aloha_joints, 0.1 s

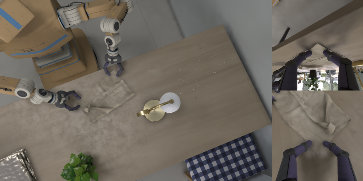R joints 133 -8 -110 67 -40 25 -151, 528 118 767, 25 53 -81, 91 -42 0, 29, tips 0 -23 146, 0 22 147. L joints 147 78 -103 123 -76 12 24, 446 366 767, 52 -28 -81, 47 88 0, 30, tips 0 24 146, 0 -23 146. Torso joints 168. Camera 772 382 1937, -16 6 -99, 36 93 0
[2.563, 1.356, -1.790, 2.154, -1.321, 0.211, 0.412, 0.24, 0.000, 0.024, 0.146, 0.000, -0.023, 0.146, 2.327, -0.135, -1.927, 1.161, -0.695, 0.438, -2.644, 0.23, 0.000, -0.023, 0.146, 0.000, 0.022, 0.147, 0.168]

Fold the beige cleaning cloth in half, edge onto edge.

[2.564, 1.356, -1.790, 2.153, -1.321, 0.212, 0.412, 0.24, 0.000, 0.024, 0.146, 0.000, -0.023, 0.146, 2.328, -0.135, -1.927, 1.161, -0.695, 0.438, -2.644, 0.24, 0.000, -0.024, 0.146, 0.000, 0.023, 0.147, 0.168]
